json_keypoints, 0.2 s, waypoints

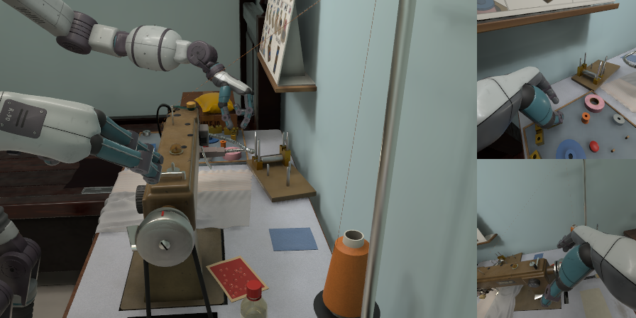R 552 -452 306, 13 70 -71, 98 -18 0, 119, tips 21 -14 152, 30 130 154, 6 130 155. L 704 340 69, 0 -42 -91, -99 13 -6, 11, tips 21 -35 153, 23 -79 154, 8 -55 92. Base. Camera 750 -984 547, -3 91 -41, 100 3 -2
{"right": {"points": [536.6, -535.9, 390.5, 483.3, -439.9, 305.9, 620.1, -464.6, 305.7], "thumb": [21.4, -13.6, 151.9], "index": [29.9, 129.6, 153.6], "middle": [5.8, 130.3, 154.5]}, "left": {"points": [704.4, 390.5, 178.0, 688.9, 342.3, 68.2, 719.4, 338.1, 70.0], "thumb": [21.4, -35.5, 152.8], "index": [23.3, -78.9, 154.4], "middle": [8.1, -54.6, 92.4]}, "base": [0.0, 0.0, 0.000]}

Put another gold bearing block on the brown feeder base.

{"right": {"points": [537.1, -535.8, 390.5, 483.5, -439.9, 305.8, 620.3, -464.6, 305.5], "thumb": [21.3, -13.4, 152.0], "index": [30.0, 129.5, 153.6], "middle": [5.7, 130.2, 154.5]}, "left": {"points": [683.2, 442.8, 164.1, 674.7, 375.8, 63.7, 705.1, 376.2, 65.5], "thumb": [21.3, -36.1, 152.7], "index": [23.2, -80.5, 154.8], "middle": [8.0, -54.4, 92.0]}, "base": [0.0, 0.1, 0.000]}
